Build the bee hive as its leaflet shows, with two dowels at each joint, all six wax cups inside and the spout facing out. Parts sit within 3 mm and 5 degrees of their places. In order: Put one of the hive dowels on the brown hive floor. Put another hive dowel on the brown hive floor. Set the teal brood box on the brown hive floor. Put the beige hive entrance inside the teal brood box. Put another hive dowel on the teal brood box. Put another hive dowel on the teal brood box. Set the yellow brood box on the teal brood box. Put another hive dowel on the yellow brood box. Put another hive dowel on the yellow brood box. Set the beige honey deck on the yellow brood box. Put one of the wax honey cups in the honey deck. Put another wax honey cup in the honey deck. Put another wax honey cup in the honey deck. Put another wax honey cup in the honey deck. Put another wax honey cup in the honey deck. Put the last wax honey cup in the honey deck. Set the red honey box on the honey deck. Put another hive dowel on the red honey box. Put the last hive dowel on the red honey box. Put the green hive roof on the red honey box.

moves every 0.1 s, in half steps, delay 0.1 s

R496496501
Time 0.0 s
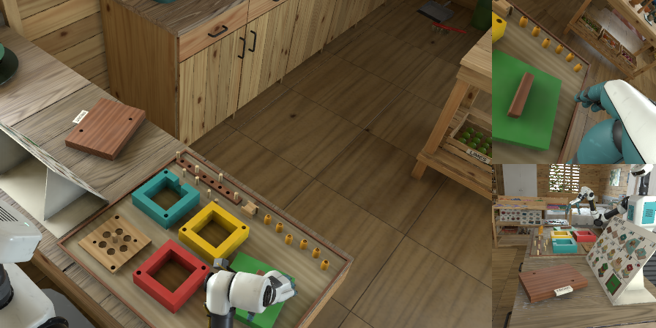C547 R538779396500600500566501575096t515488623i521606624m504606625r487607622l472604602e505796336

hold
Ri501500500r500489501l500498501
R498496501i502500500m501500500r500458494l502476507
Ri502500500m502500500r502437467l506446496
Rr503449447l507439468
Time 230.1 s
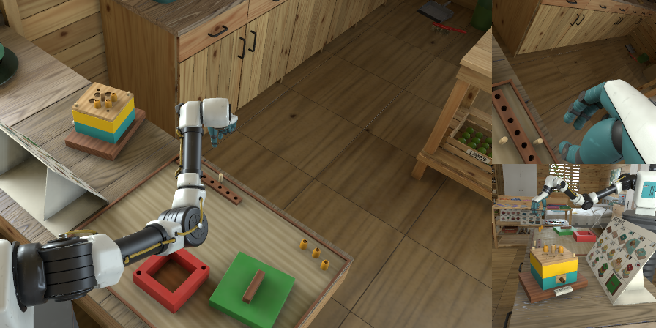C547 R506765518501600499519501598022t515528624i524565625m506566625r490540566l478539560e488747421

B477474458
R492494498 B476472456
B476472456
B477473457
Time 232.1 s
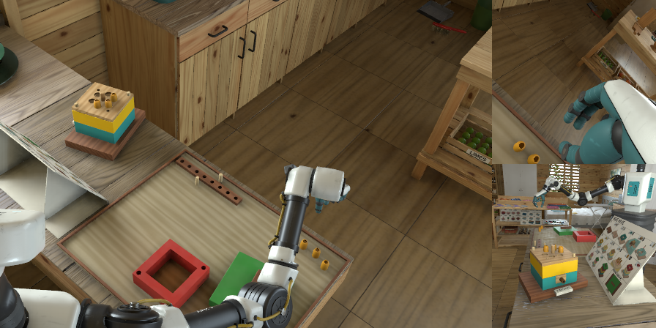C547 R577764462500600499546501589022t515528624i524565625m506566625r490540566l478539560e531747375

R486564507500514500500
R486594505500522500500
R492600500500524500500i500502500
R494608496500524500500
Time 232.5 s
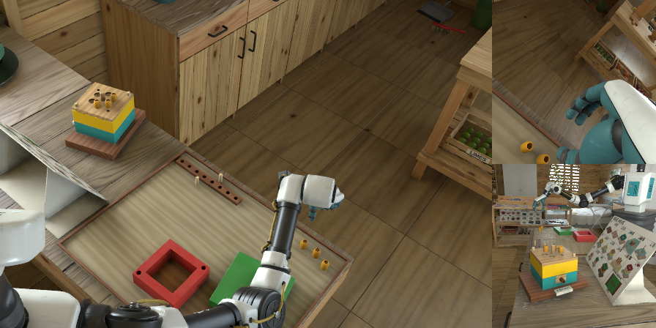C547 R575776463500600499553501585037t515521624i523573625m506573625r490540566l478539560e528752375

R496600496500522500500
R496580498500514500500
R496556498500508498500
R496526498
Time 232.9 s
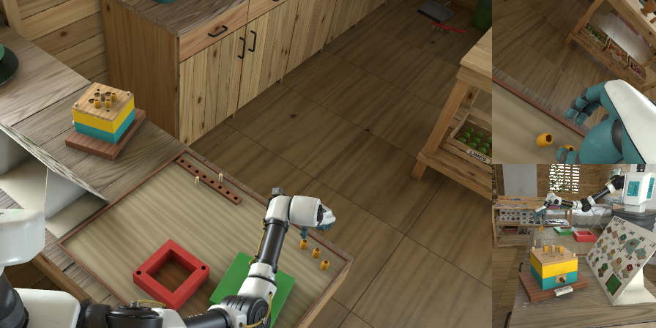C547 R574797463499600499565502576038t515520624i523573625m506573625r490540566l478539560e521760375

hold
R498496498502500500500
hold
hold
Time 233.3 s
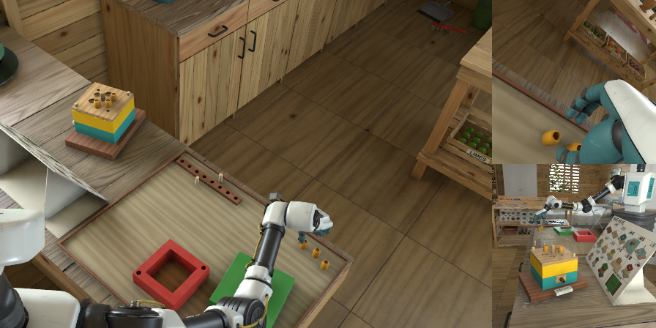C547 R574801463500600499566501575038t515520624i523573625m506573625r490540566l478539560e520761375

R498512500
R498530502
R498540504
R496534502
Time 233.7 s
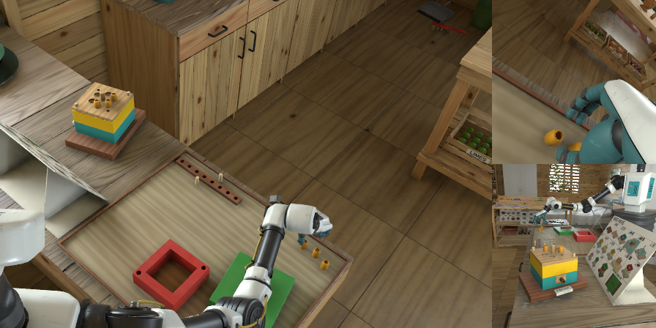C547 R574805463499600499566501575038t515520624i523573625m506573625r490540566l478539560e519762375

R494526500
R496518498
R498508498
hold
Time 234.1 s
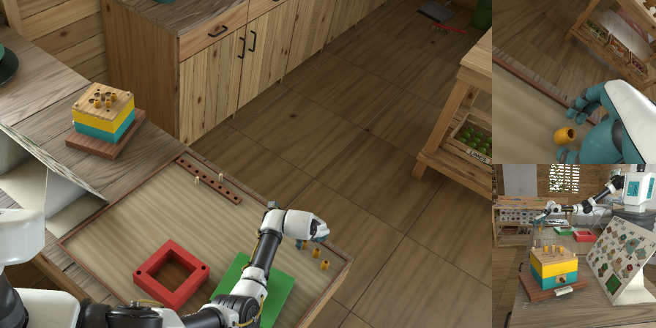C547 R574811464499600500566501575038t515520624i523573625m506573625r490540566l478539560e517763377

hold
R496496498
hold
Rt500505500i500496500m500496500
hold
Rt500505500i500496500m500496500
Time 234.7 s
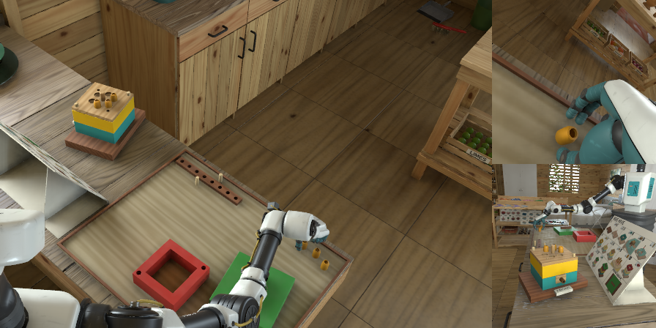C547 R574812464499600500566501575034t515522624i523571625m506572625r490540566l478539560e516763377

Rt500504500i500496500m500496500
Rt500504500i500496500m500496500
Rt500504500i500496500m500496500
Rt500504500i500496500m500496500
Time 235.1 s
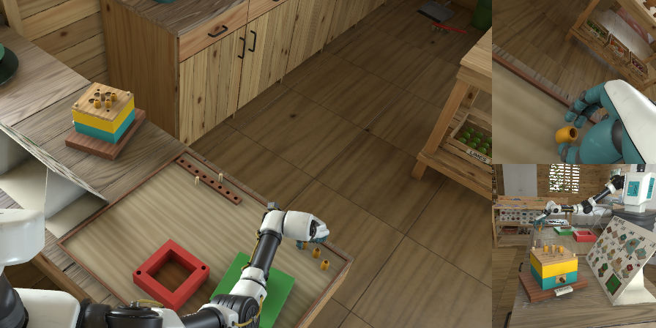C547 R574812464499600500566501575025t515527624i523567625m506567625r490540566l478539560e516763377

Rt500504500i500496500m500496500
Rt500504500i500496500m500496500
Rt500499500i500495500m500495500
R498492498t500503499i500499499m500499499
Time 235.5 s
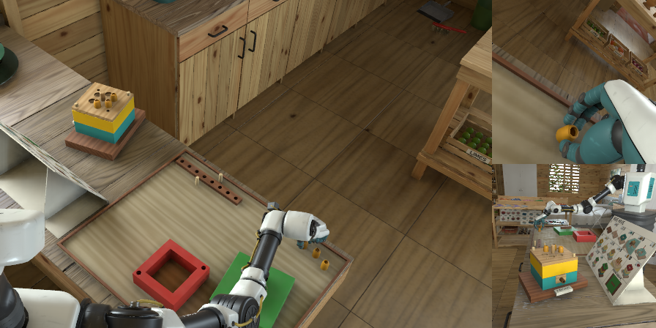C547 R574812464499600500566501575017t515530625i524563625m506563625r490540566l478539560e516763377

R496486496t501508498i500498499m500498499r500500498l501500498
R496478496t502514496i499498499m500498498r500500497
R498468496i499496499m500496498l501500497
R498446496t501511497i499494498m500495498r500500497
